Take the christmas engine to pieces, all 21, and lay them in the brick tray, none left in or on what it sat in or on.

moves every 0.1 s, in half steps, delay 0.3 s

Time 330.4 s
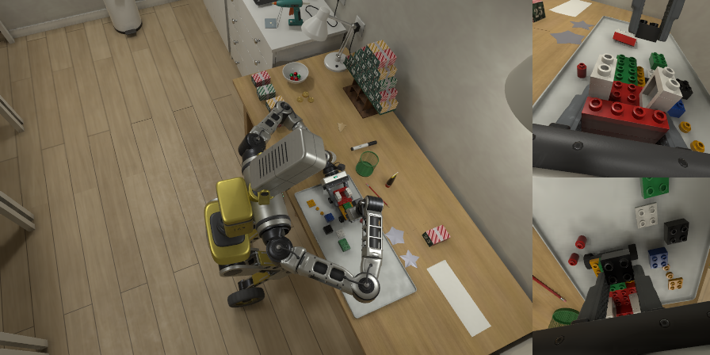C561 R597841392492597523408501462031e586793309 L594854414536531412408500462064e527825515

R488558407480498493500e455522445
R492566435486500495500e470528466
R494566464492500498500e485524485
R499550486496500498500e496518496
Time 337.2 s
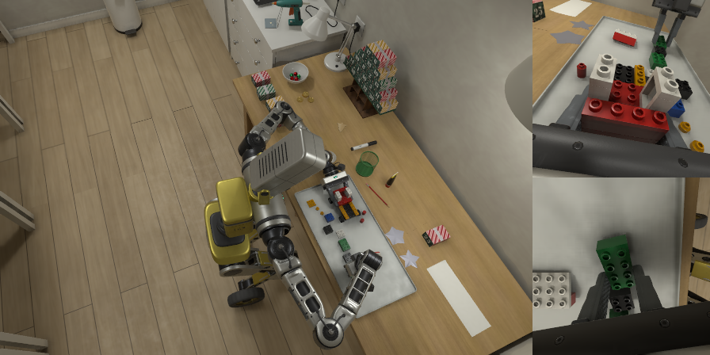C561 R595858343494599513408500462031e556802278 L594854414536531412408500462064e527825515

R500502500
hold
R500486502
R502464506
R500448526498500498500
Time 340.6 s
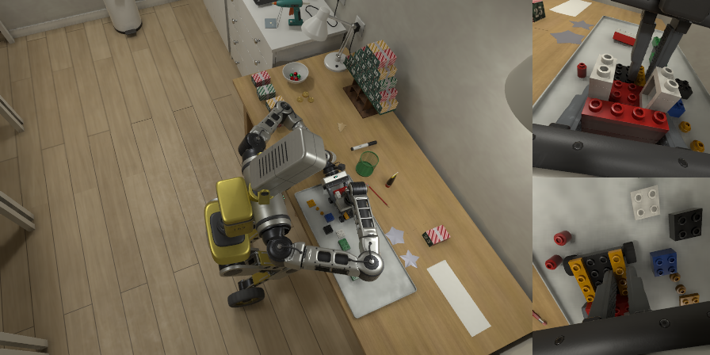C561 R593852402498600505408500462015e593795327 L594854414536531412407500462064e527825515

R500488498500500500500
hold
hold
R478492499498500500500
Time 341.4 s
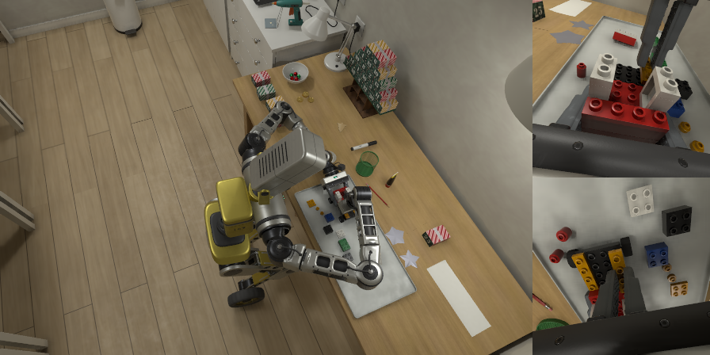C561 R591846401495599513408500462009e591795322 L594854414536531412408500462064e527825515

R421548489488500497500e510502537
R444558490490500499500e510512531
R470556492494500500500e507522520
R486544495e503522510
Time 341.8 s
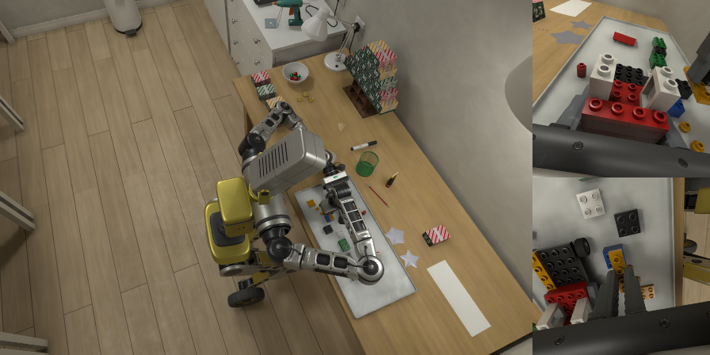C561 R573847398499600505408501462009e592792326 L594854414536531412408500462064e527825515

R494530498
R498514500
R500508500
hold
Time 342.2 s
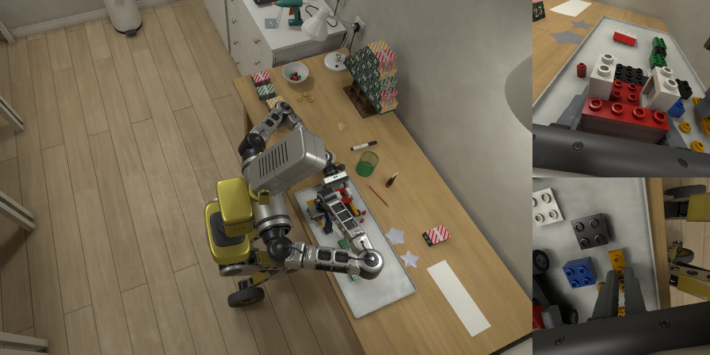C561 R565858397500600500408500462009e594795331 L594854414536531412408500462064e527825515

R500502500498500500500
hold
hold
hold
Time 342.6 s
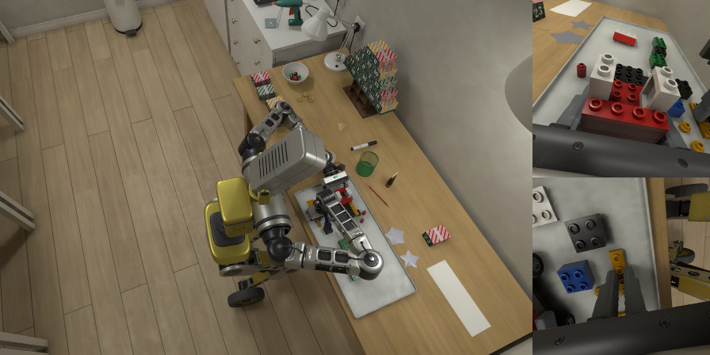C561 R565860397500600501408500462009e594796331 L594854414536531412408500462064e527825515

R500502500500498500515
R500502500500498500514
hold
hold
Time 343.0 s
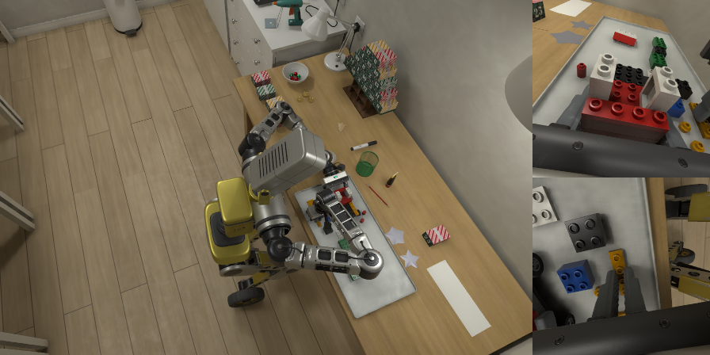C561 R565860397500600500407500462009e594796331 L594854414536531412408500462064e527825515

R502494500
R508470502
R520446505
R545438513
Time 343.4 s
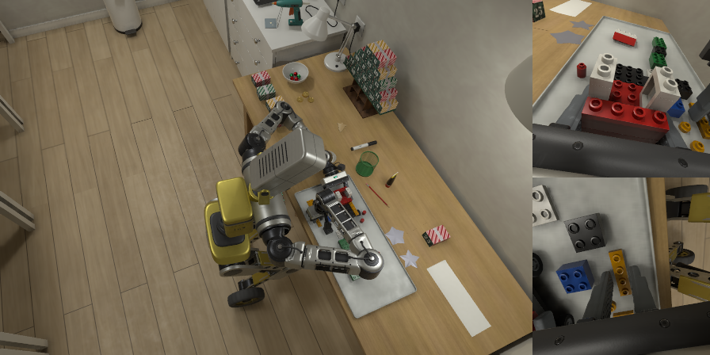C561 R565860397500600500408500461023e594797331 L594854414536531412408500462064e527825515

R571444518
R589462524
R597484526
R601500526
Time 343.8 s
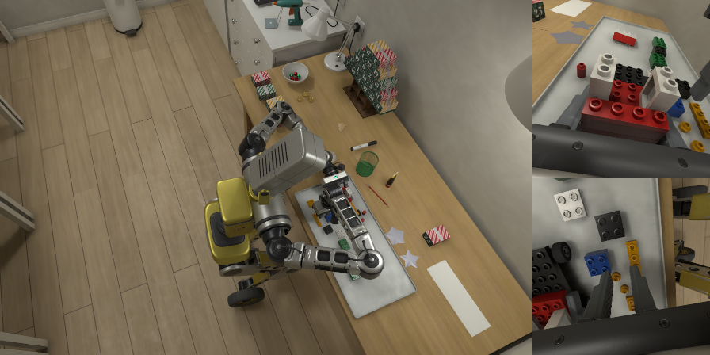C561 R572849399500600500408500461023e593792330 L594854414536531412408500462064e527825515

R597512524
R581520519500500498500
R559524514e503506516
R532526508
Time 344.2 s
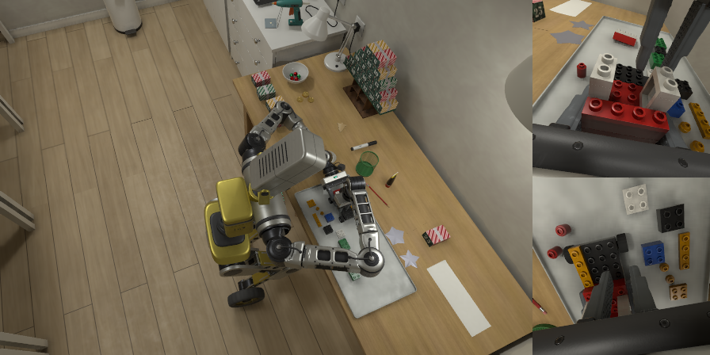C561 R593846404499600500408500461023e593792331 L594854414536531412408500462064e527825515

R510522503
R502514500
hold
hold
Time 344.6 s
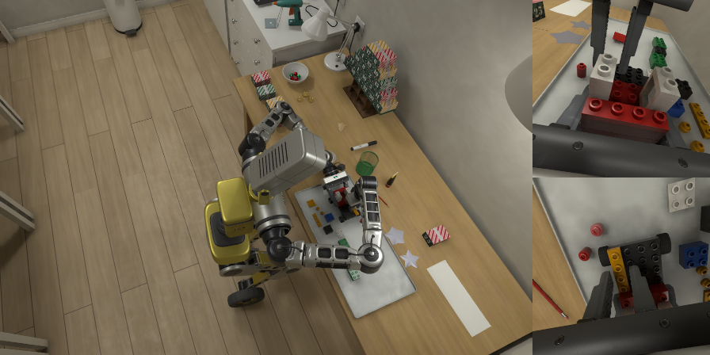C561 R603852407500600500408500461023e594794335 L594854414536531412408500462064e527825515

hold
hold
R502498502500500498477
hold
hold
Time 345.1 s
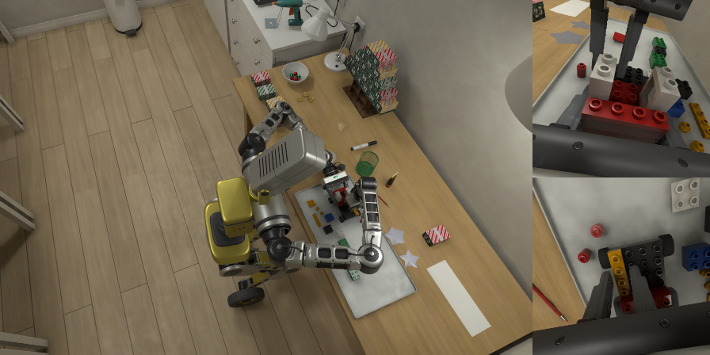C561 R603852407500600500408500461023e594794335 L594854414536531412408500462064e527825515

hold
R500500500502500502500
R500496498516500507500
R500490498527500512500
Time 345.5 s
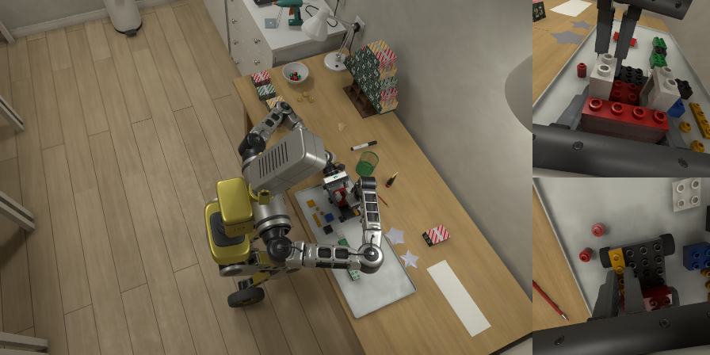C561 R604852407501600500408501461009e594794335 L594854414536531412408500462064e527825515

R500476496520500507500
R500466498508500502500
R500472500
R500492498
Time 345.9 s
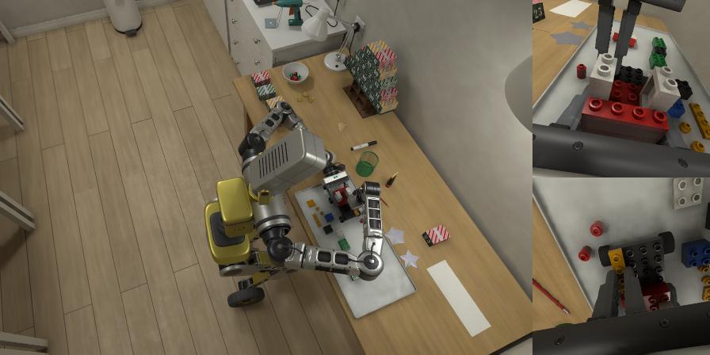C561 R604851407496599512408501462009e594796330 L595853413536531412407501462064e527825515

hold
hold
R500500500
L500500500500500500540
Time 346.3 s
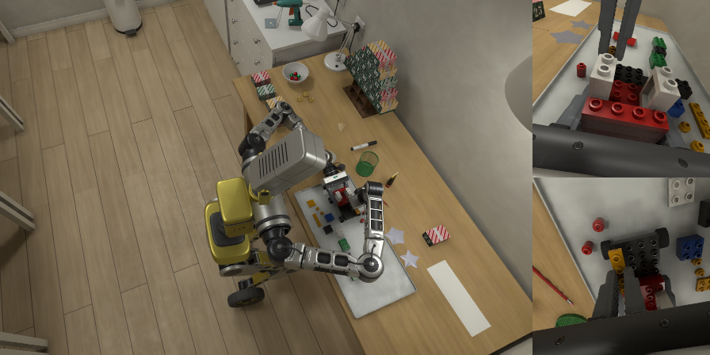C561 R604846406495599514408501462009e593795328 L594854414536531412408500462064e527825515

R503494484
R506484460498500500500
R512480431496500500500
R518486407494500498500
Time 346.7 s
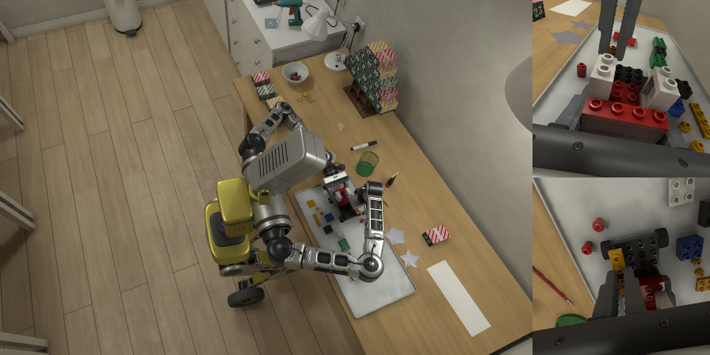C561 R604846406495599514408501462009e593795328 L594854414536531412408500462081e527825515

R521494393494500498500
R521498391492498498500
R523504391492498498500 L500502504502500500500
R523510389492500498500e458502435 L499506510506500502500
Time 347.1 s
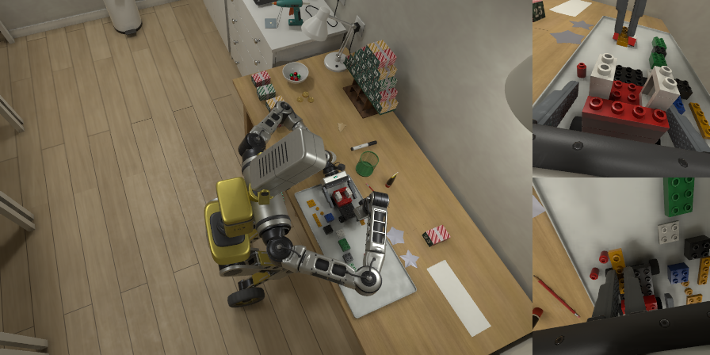C561 R607843390497599511408501462009e589794317 L594854414536531412408500462104e527825515

R523516387492500499500 L497508514508500502500
R521518389492500498500 L495510514508500502500
R519526391492500498500 L495510512508500502500
R519534393494500498500 L495508512508500502500
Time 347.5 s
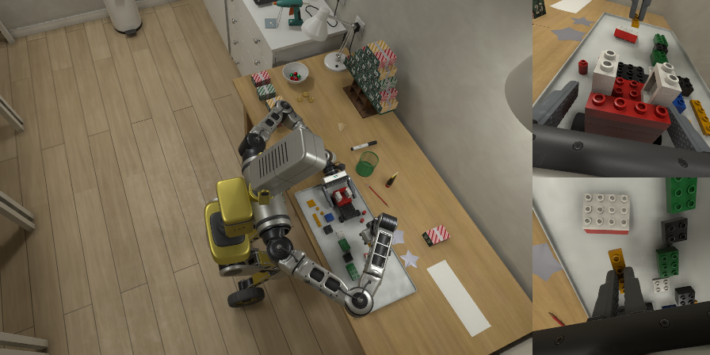C561 R612844365499600506408501461009e581795300 L594855415536534413408500462104e527824515

R516544409494500500500 L495510512508500504500
R512550439 L495510512508502504500
R508546466 L495510512508502502500
R503534488500500498500 L495510514508500502500e502478504
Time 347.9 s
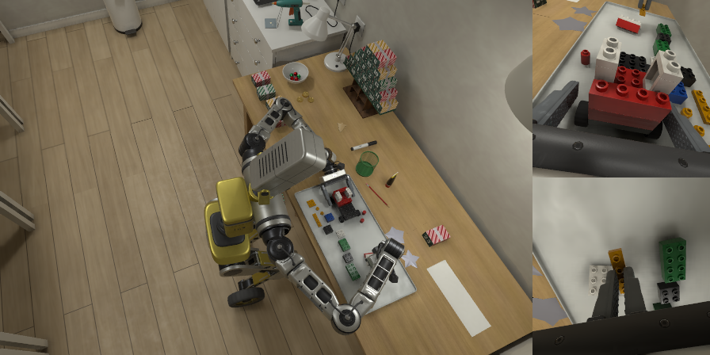C561 R616851342500600501408500461009e570799288 L593857418535539415408501462104e526821517

R500520498 L497506510506500502500e502484502
L500502504e500498500
hold
hold
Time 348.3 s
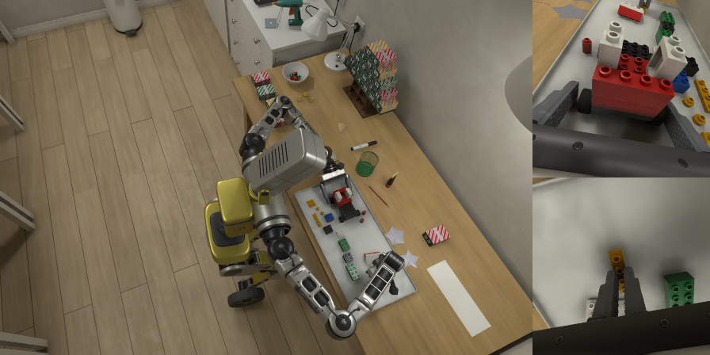C561 R617859336500600500408500461009e566802285 L592859420534545417407501462104e526818517

R500504500498500500515 L500500500500500500460
R500504500498500500514 L500500500500500500460
R500502502500500500500 L500500500500500500460
R500498502 L500500500500500500490
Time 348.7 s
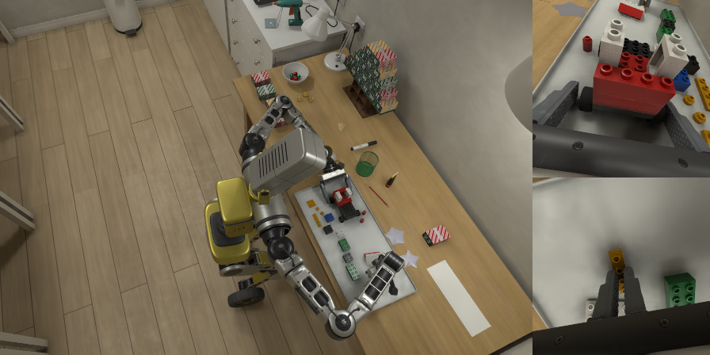C561 R617860336500600501408500461011e566802285 L592859421533546418407500463101e526817518

R500498500500500500503 L500500500500500500490
R497488512 L500500500500500500490
R490472529502500500500
R481458553504500498500
R473454574504500498500e525482522
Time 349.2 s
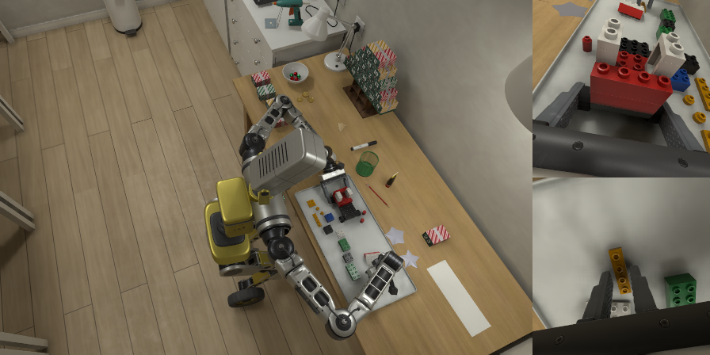C561 R617860336500600500408500461026e566802285 L592859421534546418407501463090e526817518

R468454588504500498500e534478532
R466456592506500498500e536478536
R464460592508500499500
R464462594508500499500
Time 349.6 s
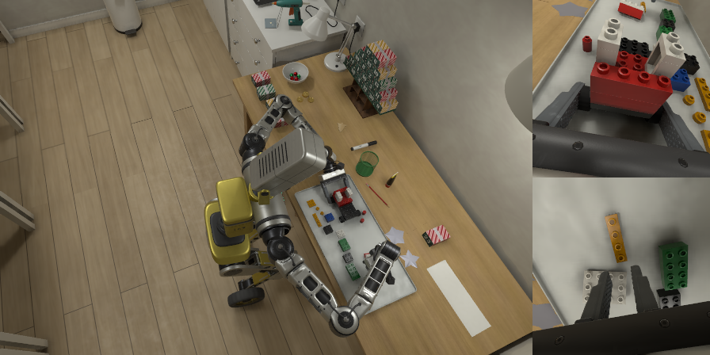C561 R613851349501600503408502461026e571798289 L592859421534546418407501463090e526817518

R462466594508500499500
R460468594508502499500
R460470596508500497500
R462472598508500497500e536472568
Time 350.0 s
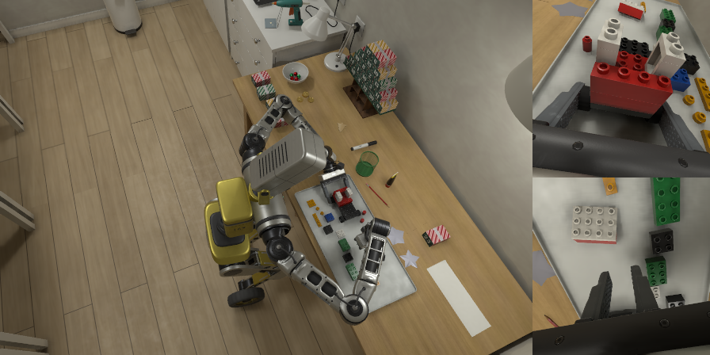C561 R606843367503600507408505461026e577795296 L592859421534546418407501463090e526817518

R464476598508500499500
R464480598508500499500
R462490598
R462502598504500498500
